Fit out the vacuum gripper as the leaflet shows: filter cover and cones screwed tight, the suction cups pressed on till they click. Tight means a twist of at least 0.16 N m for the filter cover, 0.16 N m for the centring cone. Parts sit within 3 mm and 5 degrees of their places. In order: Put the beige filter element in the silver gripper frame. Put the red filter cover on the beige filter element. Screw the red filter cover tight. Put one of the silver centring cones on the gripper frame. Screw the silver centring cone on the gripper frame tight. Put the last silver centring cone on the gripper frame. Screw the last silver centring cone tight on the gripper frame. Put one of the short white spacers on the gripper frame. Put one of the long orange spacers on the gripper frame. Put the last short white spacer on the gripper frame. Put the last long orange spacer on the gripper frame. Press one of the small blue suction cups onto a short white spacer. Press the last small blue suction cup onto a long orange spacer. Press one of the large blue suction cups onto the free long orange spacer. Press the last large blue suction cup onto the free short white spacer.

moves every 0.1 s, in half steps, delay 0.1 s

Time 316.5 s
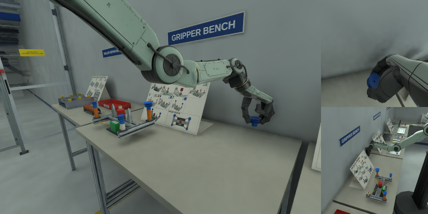C515 R602569414495600502600505492036t520528648i531583650m508583650r487550569e500501366

R494432502500498500500
R486412503500496500500
R476402504500494500500
R464400505500492500500
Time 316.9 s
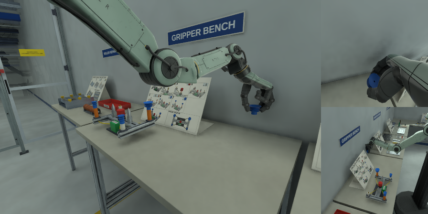C515 R600550415496600502600504495036t520528648i531583650m508583650r487552567e498503365

R448412506498488502500
R431430512498482502500
R415454517498478502500
R405478520498476502500
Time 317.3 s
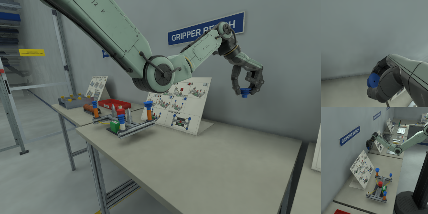C515 R585534418496600501600504507036t520528648i531583650m508583650r487552567e491508365

R399496522500474502500
R398506526500474502500
R398510530498472502500
R400512534498472504500
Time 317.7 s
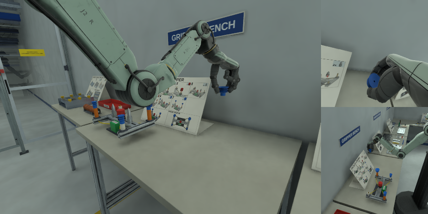C515 R563535424496600500596503527036t520528648i531583650m508583650r487552567e479517361

R405512538500474502500
R405510540500472502500
R405508542498472502500
R409508546500474502500
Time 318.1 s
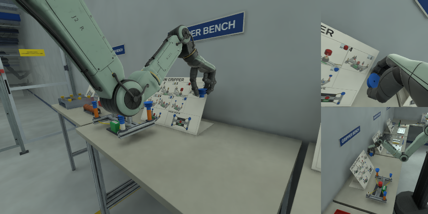C515 R540537434496600499587504549036t520528648i531583650m508582650r487552567e469521360

R410508549500472502500
R408508550500472502500
R408508550500474502500
R406510550500474502500
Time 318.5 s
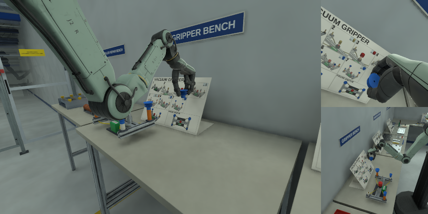C515 R523538444496600498577504564036t520528648i531583650m508582650r487552567e461523360

R406510552500472502500
R408508554500472502500t501523494
R410506555500474502500
R412508553502474502500
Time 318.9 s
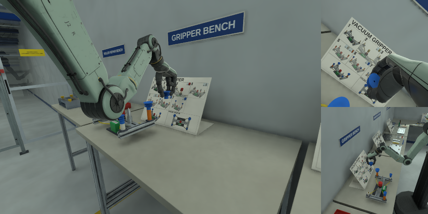C515 R502540457496600496562505578036t519528648i531583650m508583650r487552567e455523363

R414508553502472502500
R414506551500472500500
R412506551500474500500
R410508553502474502500
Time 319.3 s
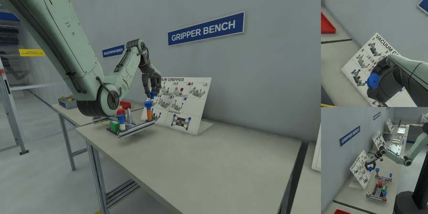C515 R482542469498600496544505589036t519528648i531583650m508583650r487552567e450522367

R410508555502474502500
R412506551500474502500
R412506549500472502500
R410506553502472502500
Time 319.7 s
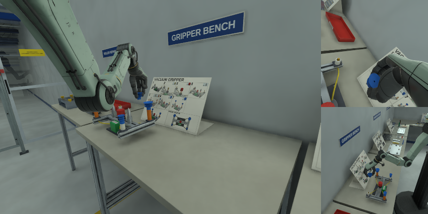C515 R462544481498600495525506597036t519528648i531583650m508583650r487552567e446519374

R410508553502474502500
R412508553502474500500
R416510551502474500500
R420518549502476502500
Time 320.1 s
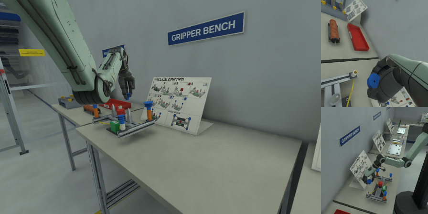C515 R442546494499600495505505600036t519528648i531583650m508583650r487552567e440515382

R433526542502480502500
R458532527502486502500
R479526514
R496512504
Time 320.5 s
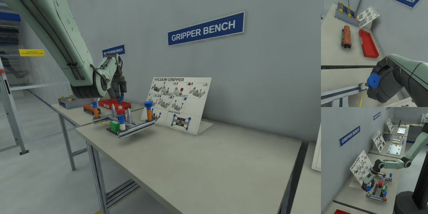C515 R431552501499600495494505600036t519528648i531582650m508583650r487552567e437512386

R502502500502500500500
hold
hold
R500506502
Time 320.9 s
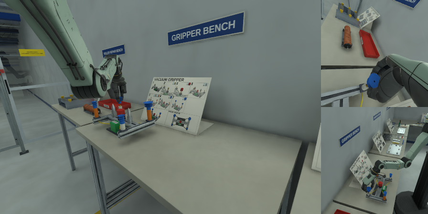C515 R431552501499600495493505600036t519528648i531582650m508583650r487552567e437512386

R500512502
R500512502
R500512502
R500514500
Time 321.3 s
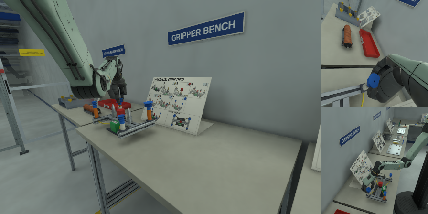C515 R431555501499600495494505600036t519528648i531582650m508583650r487552567e437512385

R500516500
R500516500
R500514500
R500510500
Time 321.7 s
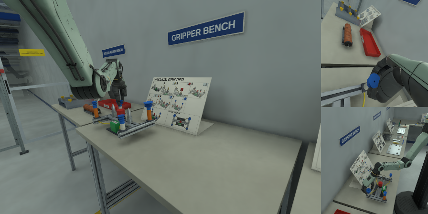C515 R431558501499600496494504600035t519528648i531582650m508582649r487552567e437512385

hold
hold
R500504500
R500500500t502524494i498488496m500490497
R500498500
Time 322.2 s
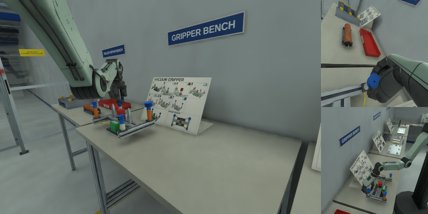C515 R431558501499600496494504600035t519528648i531582650m508582649r487552567e437512385

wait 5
R500496500
hold
hold
Rt501512498i499494499m500495499
Rt500501500i500500501m500499500
Rt500499500i500501500m500501500
R500498500500502500500
Rt500500499i500501499m500501499
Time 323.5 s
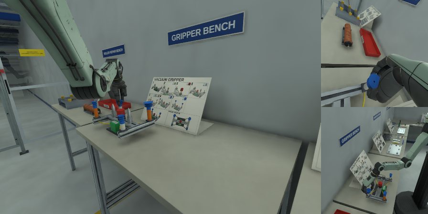C515 R431557501499600495494504600040t519525649i531584650m508584650r487552567e437512385

Rm500501500
Rt500496500i500505500m500505500r500500501
R500496500t500492500i500509500m500509500r500498505
R500472498t501489501i500511501m500511500r500498506
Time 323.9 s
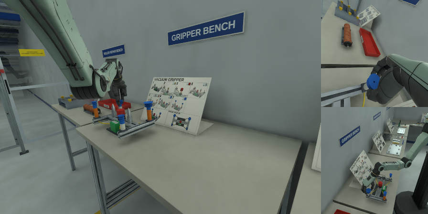C515 R431557501499600496494504600049t519521648i531589650m508589650r487552569e437512385

R502446494498498500500t501493500r500499506
R502428474t500498500r500499506
R502420452r500499506
R503422440r500498505
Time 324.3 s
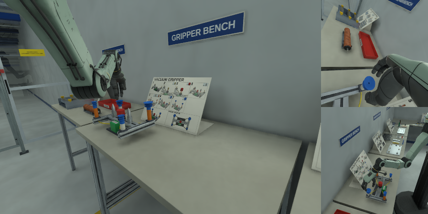C515 R431542496499600496494504600062t519515648i531596650m508596650r487549577e437513384

R503430438
R502450450
R503466468
R503486484
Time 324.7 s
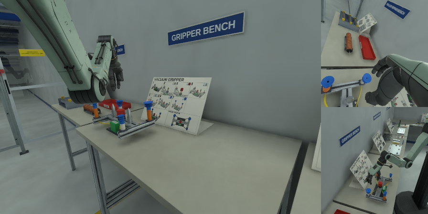C515 R432530485499600496494504600062t519516648i531596650m508596650r487548580e438515381

R502498494
hold
hold
R500500500
hold
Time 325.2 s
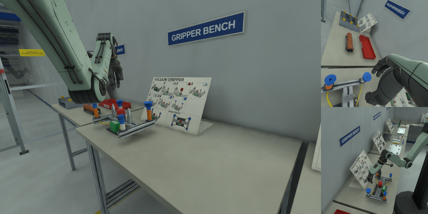C515 R432529484499600495494505600062t519516648i531596650m508596650r487548580e438515381

hold
R500502500
hold
R500500500
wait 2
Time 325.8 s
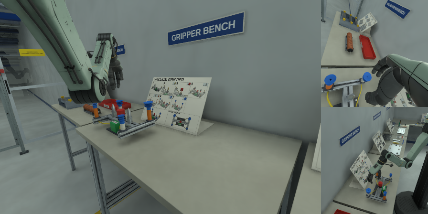C515 R432529484499600495494505600062t519516648i531596650m508596650r487548580e438515381

hold
hold
hold
hold
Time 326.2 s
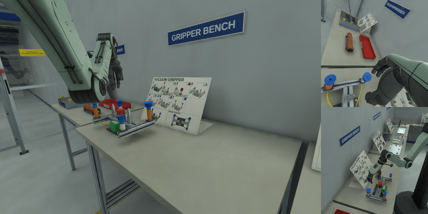C515 R432529484499600495494505600062t519516648i531596650m508596650r487548580e438515381

hold
hold
hold
hold
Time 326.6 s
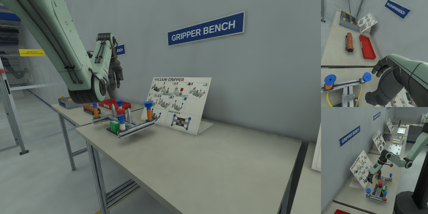C515 R432529484499600495494505600062t519516648i531596650m508596650r487548580e438515381

done
